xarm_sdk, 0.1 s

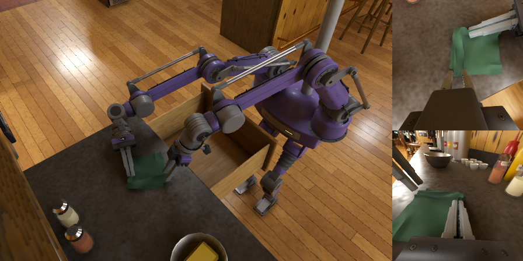R 757 -124 278, 36 87 -34, 93 -38 0, 3. L 665 -29 296, 44 -17 -88, -36 -93 0, 22. Camera 919 422 1149, -42 -49 -77, -77 64 1
right.set_servo_cartesian([757.1, -124.1, 277.8, -179.7, -70.0, 67.4])
right.set_gripper_position(33)
left.set_servo_cartesian([664.5, -29.0, 296.3, -180.0, -28.0, -21.3])
left.set_gripper_position(235)

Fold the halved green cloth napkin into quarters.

right.set_servo_cartesian([757.3, -124.0, 277.5, -179.7, -70.0, 67.4])
right.set_gripper_position(57)
left.set_servo_cartesian([667.0, -19.3, 287.3, -179.9, -28.0, -21.4])
left.set_gripper_position(216)
